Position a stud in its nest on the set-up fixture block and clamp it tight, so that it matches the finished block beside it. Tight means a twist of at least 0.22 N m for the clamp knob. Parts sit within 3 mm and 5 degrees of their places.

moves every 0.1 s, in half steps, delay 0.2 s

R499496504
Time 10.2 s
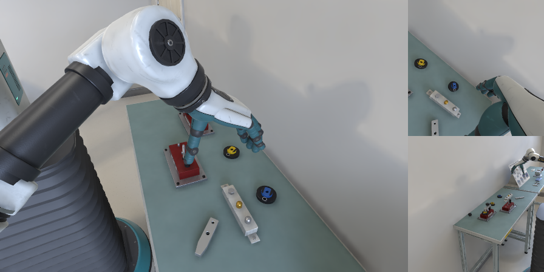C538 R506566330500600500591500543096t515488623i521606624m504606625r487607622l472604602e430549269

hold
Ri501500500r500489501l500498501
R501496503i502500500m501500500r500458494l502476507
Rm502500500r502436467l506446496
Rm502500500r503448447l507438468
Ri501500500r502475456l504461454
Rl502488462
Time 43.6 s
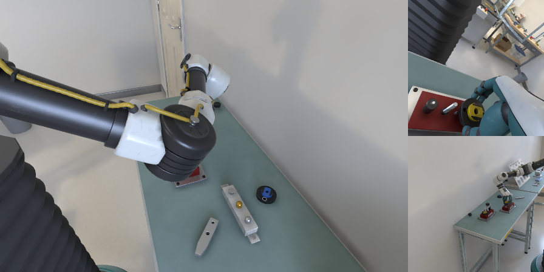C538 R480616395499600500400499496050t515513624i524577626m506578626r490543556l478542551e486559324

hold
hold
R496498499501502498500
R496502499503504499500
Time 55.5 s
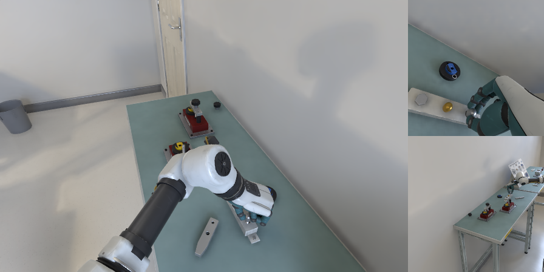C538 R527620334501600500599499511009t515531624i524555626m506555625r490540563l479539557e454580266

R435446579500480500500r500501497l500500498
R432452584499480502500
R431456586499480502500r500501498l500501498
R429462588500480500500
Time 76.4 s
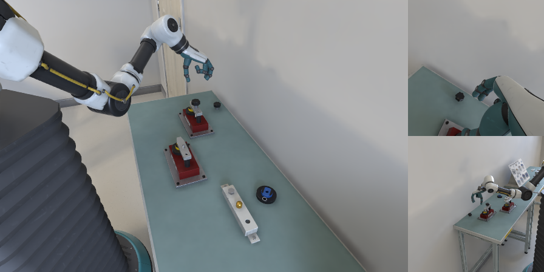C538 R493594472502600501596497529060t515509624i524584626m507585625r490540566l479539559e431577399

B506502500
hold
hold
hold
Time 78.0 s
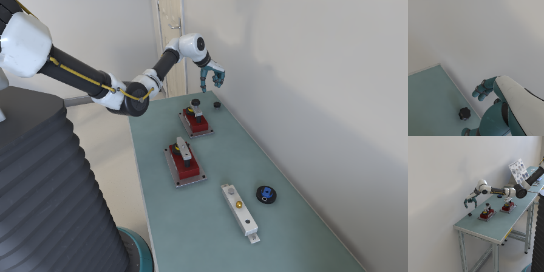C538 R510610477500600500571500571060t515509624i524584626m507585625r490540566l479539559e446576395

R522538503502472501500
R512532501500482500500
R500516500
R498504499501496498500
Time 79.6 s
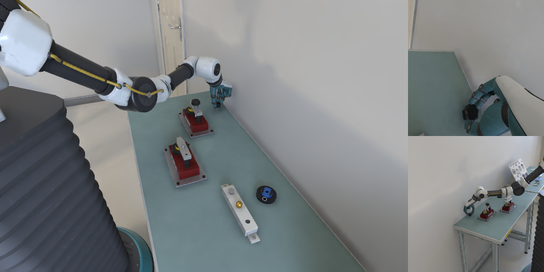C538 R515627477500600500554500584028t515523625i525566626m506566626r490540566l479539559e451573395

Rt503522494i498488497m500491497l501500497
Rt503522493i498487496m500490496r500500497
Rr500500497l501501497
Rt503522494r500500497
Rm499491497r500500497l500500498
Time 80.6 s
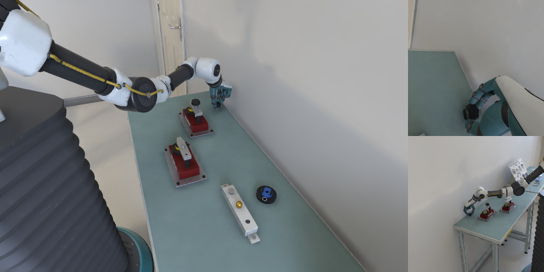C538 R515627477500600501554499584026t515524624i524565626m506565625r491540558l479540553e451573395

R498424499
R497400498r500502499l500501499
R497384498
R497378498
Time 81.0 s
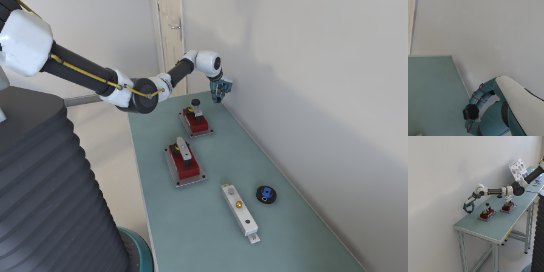C538 R515616477500600500554500584026t515524624i524565626m506565625r490541556l478541551e452574394

R488382497
R480396494
R466432487
R459466482
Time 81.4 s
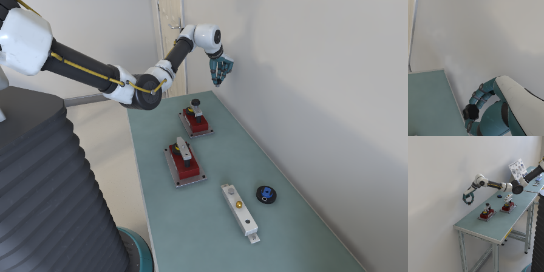C538 R513594476500600500554499584026t515524624i524565626m506565625r490542556l478542551e454571395

R467490485
hold
hold
hold
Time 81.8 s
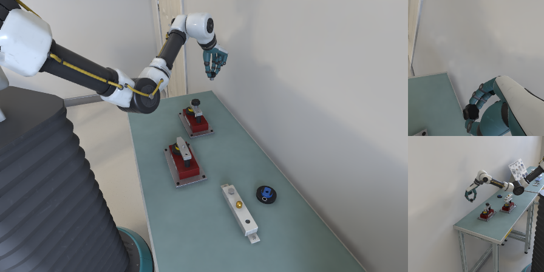C538 R508590474500600500554500584026t515524624i524565626m506565625r490542556l478542551e453573393

hold
hold
hold
B496505494
B489513482
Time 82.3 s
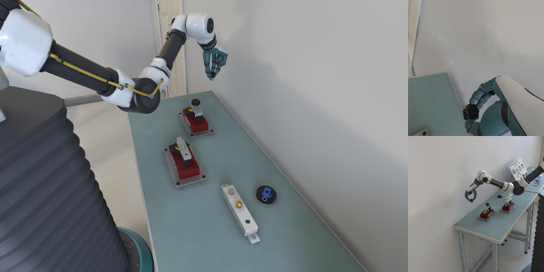C538 R508590474500600500554500584026t515524624i524565626m506565625r490542556l478542551e453573393

B482522470
B475530460
B470537451
B467541445
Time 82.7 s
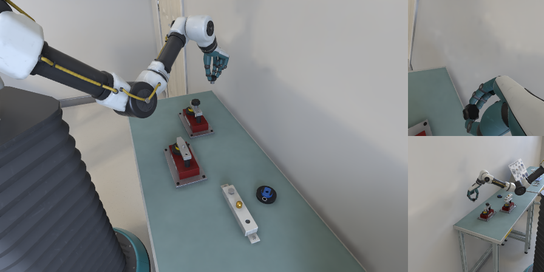C538 R507591463500600500559500581026t515524624i524565626m506565625r490542556l478542551e444574382

B467542443
B467542444
B470539449
B473534455
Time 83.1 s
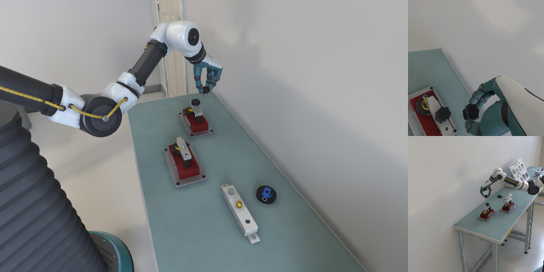C538 R499590432500600500571500570026t515524624i524565626m506565625r490542556l478542551e426573364

B479526464
B486517476
B493508490
hold
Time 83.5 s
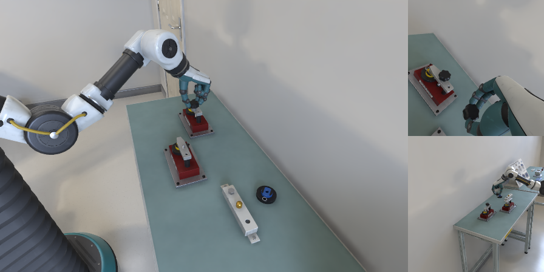C538 R490590410500600500579499561026t515524624i524565626m506565625r490542556l478542551e412573352

hold
hold
hold
hold
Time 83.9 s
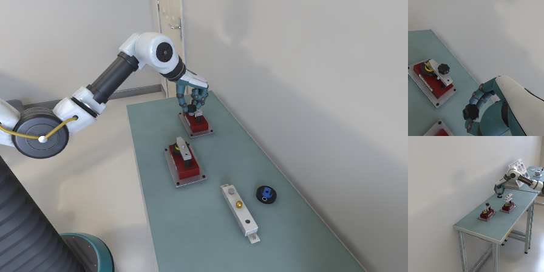C538 R491591409500600500580500560026t515524624i524565626m506565625r490542556l478542551e411573352

hold
hold
hold
hold
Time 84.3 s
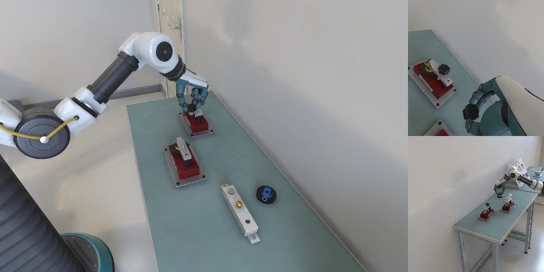C538 R490590409500600500580500560026t515524624i524565626m506565625r490542556l478542551e411573352

hold
R494496491500484500500
R492498483500470500500
R492500476500460500500
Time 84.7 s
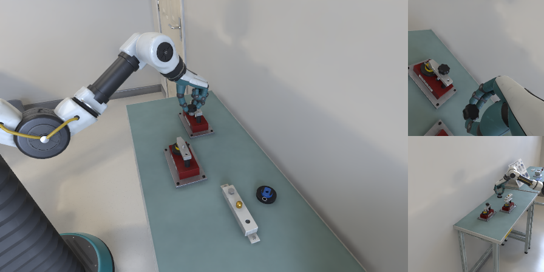C538 R490591409500600500579500561026t515524624i524565626m506565625r490542556l478542551e411573351

R492500476500458500500
R491500477500458500500
R493500478501460498500
R492500480501460498500
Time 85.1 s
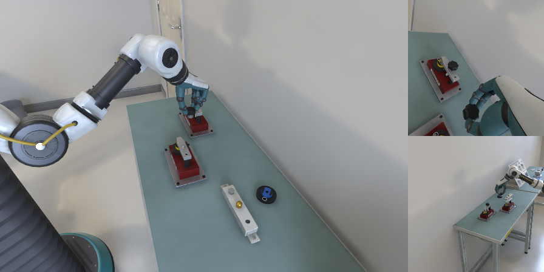C538 R489591405500600500561500580026t515524624i524565626m506565625r490542556l478542551e415572343

R493500478502460501500
R491500477501458503500
R491500477500460500500
R491500477500460500500
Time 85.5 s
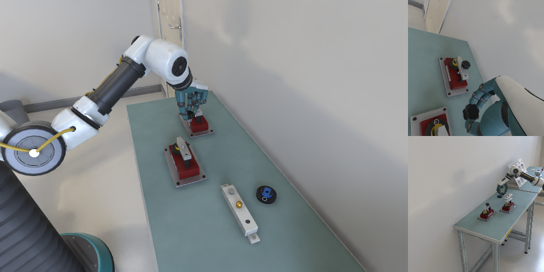C538 R488592401500600500537500593026t515524624i524565626m506565625r490542556l478542551e419570336

R493502478500460500500
R493500478500458500500
R493502478500458500500
R491502477500458500500
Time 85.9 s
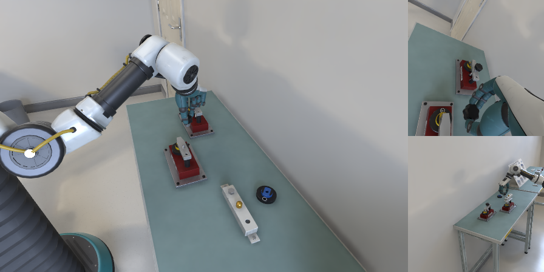C538 R487593396500600500510500600026t515524624i524565626m506565625r490542556l478542551e422566333

R493502478500460500500
R493502478500460500500
R493502478500460500500
R490504479500460500500
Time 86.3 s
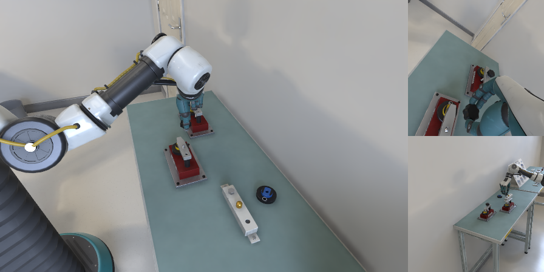C538 R486595392501600500482500598026t515524624i524565626m506565625r490542556l478542551e424563334

R490504479500460500500
R492506480499458502500
R492508480499460502500
R492510483500460500500
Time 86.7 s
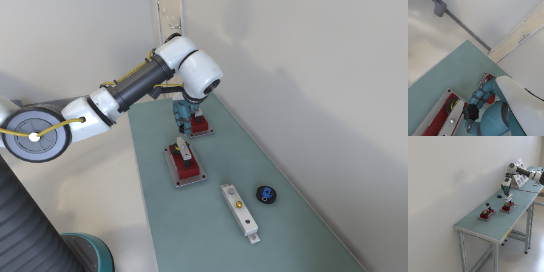C538 R485596388500600500456500590026t515524624i524565626m506565625r490542556l478542551e427558338

R493512486500462500500
R494514491500472500500
R493516496498484499500
R495510497498492499500
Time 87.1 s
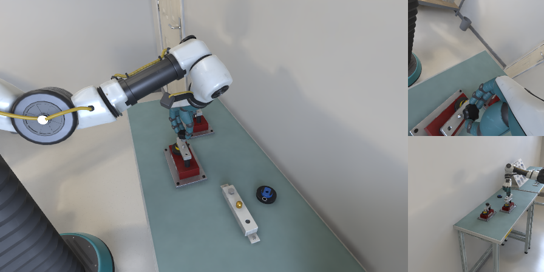C538 R485599385500600500434499575026t515524624i524565626m506565625r490542556l478542551e429552345

hold
hold
R494496498
hold
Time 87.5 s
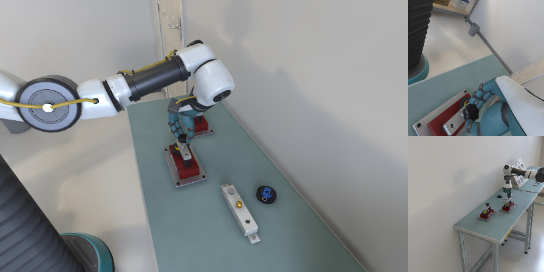C538 R485601385500600500430500571026t515524624i524565626m506565625r490542556l478542551e429551346

hold
R493498500
R490502501
R490504501
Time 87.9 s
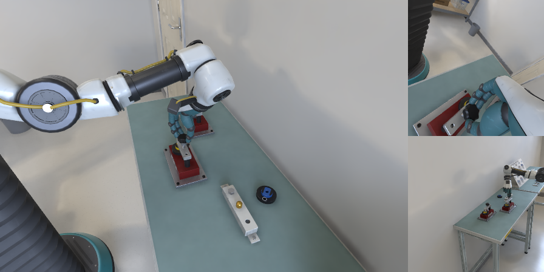C538 R484602385500600500430500571026t515524624i524565626m506565625r490542556l478542551e429551346

R493504500
R496504499
R496504499
R496502499
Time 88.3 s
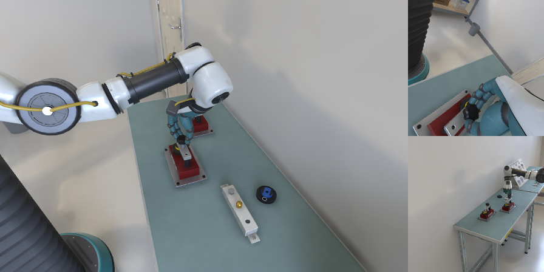C538 R484603385500600500430500572026t515524624i524565626m506565625r490542556l478542551e428552346

R493500500500502500500
R494502498501514498500
R496502499501530498500
R497502498500552500500
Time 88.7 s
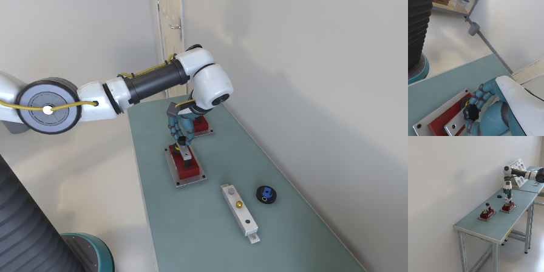C538 R484604385500600500432500574026t514524624i524565626m506565625r490542556l478542551e428554345

R497502498500570500500
R497502498500582500500
R496502499500592500500
R496502499500600500500
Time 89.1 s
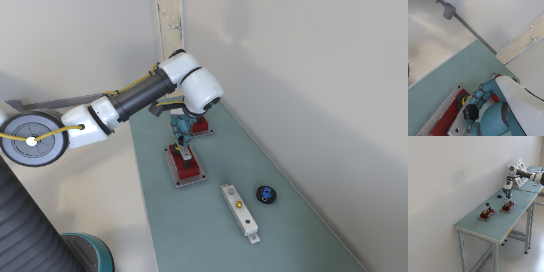C538 R484604385501600500468501595026t514524624i524565626m506565625r490542556l478542551e423564329

R496502499500604500500
R496502499502606501500
R497502498502608501500
R497502498500608500500
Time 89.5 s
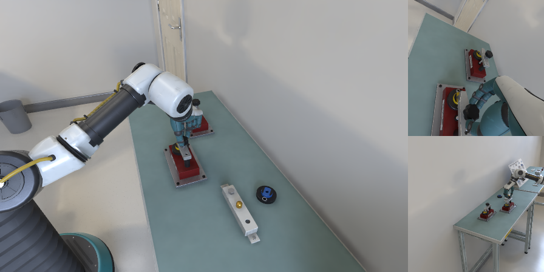C538 R484604385500600499534500594026t514524624i524565626m506565625r490542556l478542551e415573316

R496502499498610499500
R496502499498614499500
R496502499498616499500
R495502497498616499500
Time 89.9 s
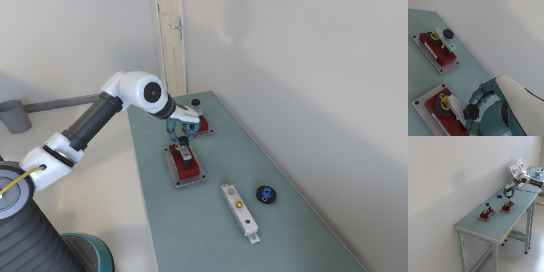C538 R484604385500600500588500547026t514525624i524565626m506565625r490542556l478542551e405583324

R494500498497616501500
R494500498499618502500
R494500498497616501500
R494500498498616499500
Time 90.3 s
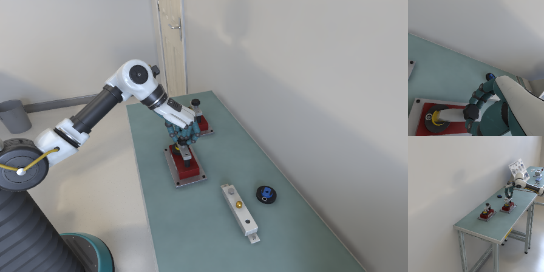C538 R484604384500600501596500471026t514525624i524565626m506565625r490542556l478542551e400584345

R494500498497616501500
R494500498499614502500
R494500498499604502500
R493500500498592499500
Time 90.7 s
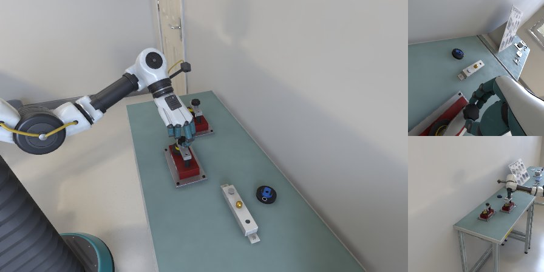C538 R484604384500600501549501413026t515525624i524565626m506565625r490542556l478542551e406572363

R493500500498582499500
R494498498500558500500
hold
hold
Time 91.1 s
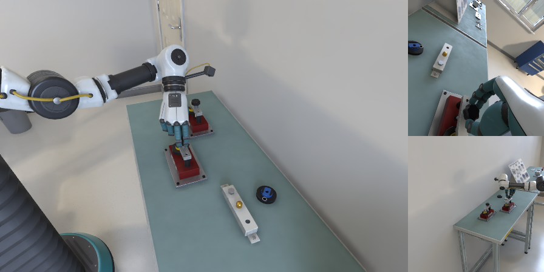C538 R484604384501600500497500400026t515525624i524565626m506565625r490542556l478542551e413556371

hold
R496500499500498500500t502515496i499492498m500495498
R496500499500490500500t500504500i500498500m500499500
R496500499500462500500t500498500i500502500m500502500
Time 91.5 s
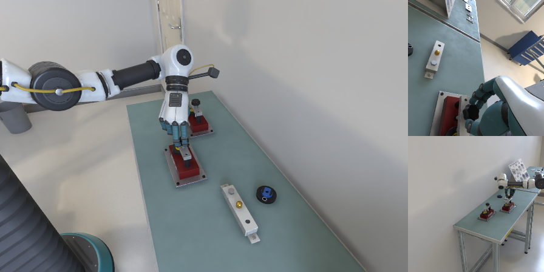C538 R484604384501600500494500400026t515524624i524565626m506565625r490542556l478542551e414555372

R496500499500432500500t500496500i500504500m500504500
R497500501500410500500t499496500i500504500m500505500
R498498499500398500500i500503500
R498496499500388500500t499500500
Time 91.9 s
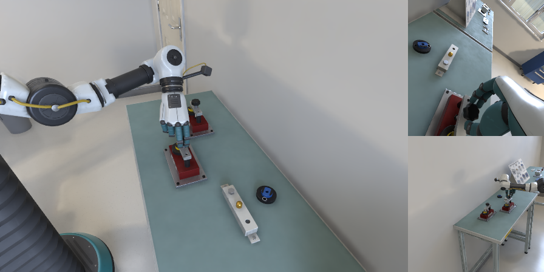C538 R484605384500600500531500405033t515521624i524569626m506569625r490542556l478542551e408568366

R498496499500382500500t500501500i499503500m500502500r500500503l500498504
R497496501501382498500i499502500r500499504l500499503
R498498499499382497500r500498507l501498506
R497498501501382498500r500500504
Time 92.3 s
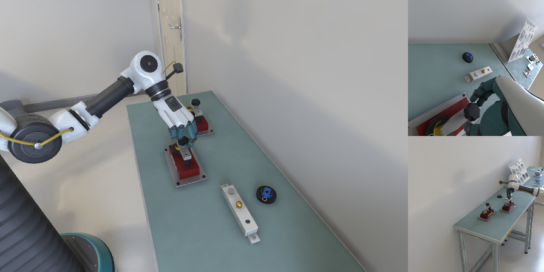C538 R484605384499600500589501454037t514520624i524572626m506572625r490542558l478540553e400582350

R499496502500382500500r500500504l500500503
R499496502500382500500r500500502l500500502
R497496501502382501500r500500502l500500502
R496496502502384501500r500500502
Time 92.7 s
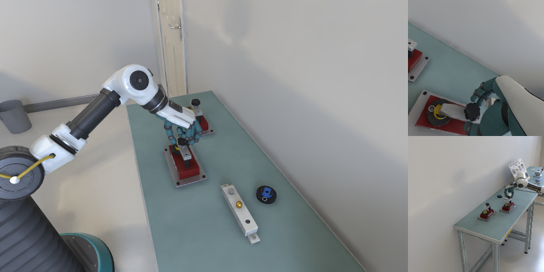C538 R484605384500600499595500531037t515521624i523572626m506572625r490541564l478540557e403585329

R496496502502386501500r500500502
R497496501502392501500r500499501l500500501
R497496501503394502500
R499496502503396502500
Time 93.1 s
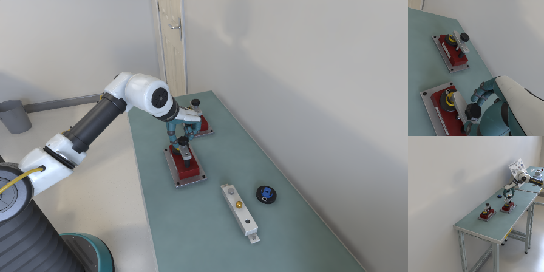C538 R484605385501600498547501588037t515521624i523572626m506572625r490541566l478539559e413576315

R499496502501398503500
R497494501501396503500
R494494501502418501500
R494494501502454501500
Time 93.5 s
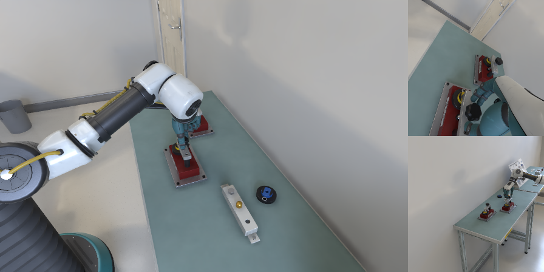C538 R484605385500600499480501598037t515521624i523573626m506572625r490540566l478539560e422567326

hold
Rt500501500
hold
hold
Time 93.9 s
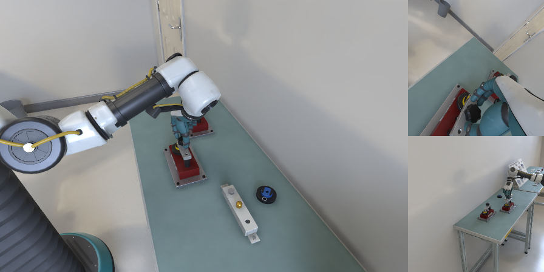C538 R484605385500600500460500592037t515520625i523573626m506572625r490540566l478539560e424563332

Rt500502500i500497500m500499500
R497496501500502500500t500512500i500488500m500488500
R497496501500504500500t501506499i500496499m500498499
R496496499501512498500t501512497i500495498m500497498r500500498l501500498
R496496499501526498500t502519494i499495497m500496497r500500497
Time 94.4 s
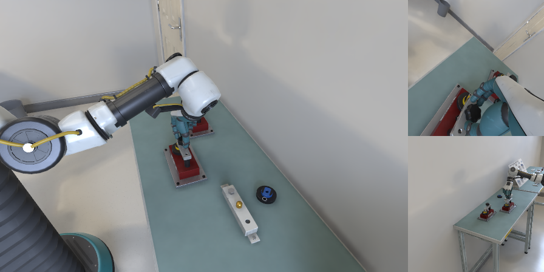C538 R484605385500600500461500592028t515523625i524567626m506567626r490540566l478539560e424563332

R497496501500556500500t502521494i499493498m500494498l501500497
R497494501500584500500t503521494i499491498m500491498r500500497
R496494502500600500500i499490497r500500497l501500498
R496496502501604498500l500500498
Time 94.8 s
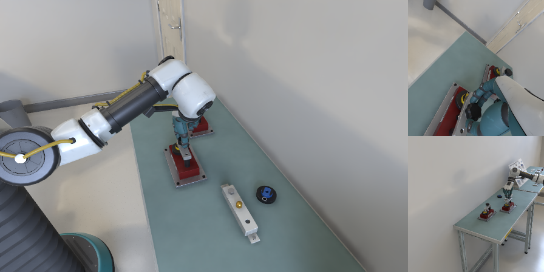C538 R484605384500600499486501599027t515526624i524567625m506568624r490540563l479539557e420569322

R499496502501606498500m500491497r500500497l500500498
R497496501501610498500i498491498l500500498
R497496501500612500500
R498496499500614500500r500501498l500501498
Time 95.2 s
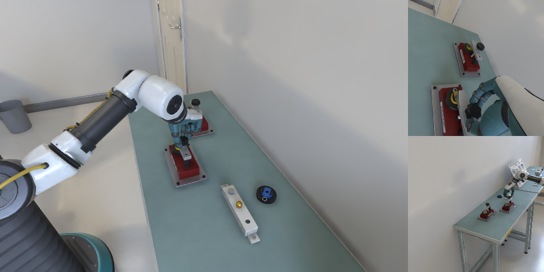C538 R484605385500600500553500585026t515526624i524566625m506567625r490540560l479539555e411577315

R498496499498616499500
R498496499497618501500
R498496499497618501500r499501498l500501499
R497496498497618501500
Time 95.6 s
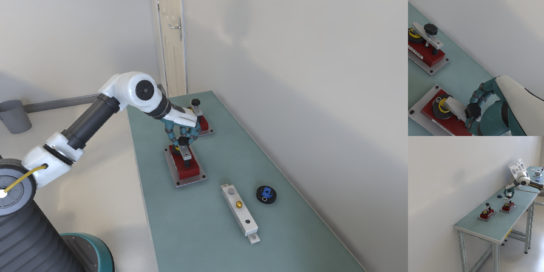C538 R484605385500600501597499525026t515526624i524567625m506567625r491541558l479540553e401585332

R497496498497616501500
R497496498497616501500r500502499l500501499
R495494497497616501500
R495494497497616501500
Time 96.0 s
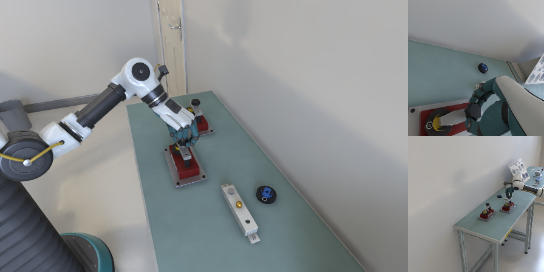C538 R484605385500600501586500449026t515526624i524567625m506567624r490542556l478541552e401581353

R495494497499610502500
R494494498499596502500
R494494498500584500500
R492494497500562500500
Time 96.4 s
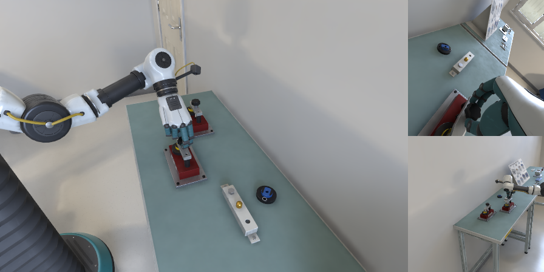C538 R484606384500600500528500404026t516526624i524567625m506567624r490543556l478542551e409565368

R492494497500532500500
hold
hold
Rt500520495
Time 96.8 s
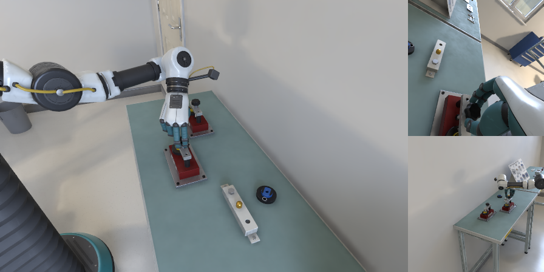C538 R484606384500600500493500400026t517525624i524567625m506567624r490543556l478542551e414555372

R495494497500496500500t499510498i499496499m500496499
R495494497500488500500t499500500i500501500m500501500
R494494498500462500500t500498500i500503500m500503500
R496496499500434500500t500497500i500504500m500504500
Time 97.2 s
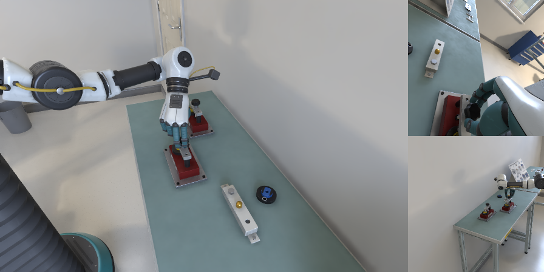C538 R484605384500600500494500400027t517524625i524567625m506566625r490543556l478542551e414556372

R496498499503414499500
R498498499501398498500
R498498499500388500500t499500500i500502500m500501500r500499502l500499501
R500498500500382500500m500501500r500497503l501498505
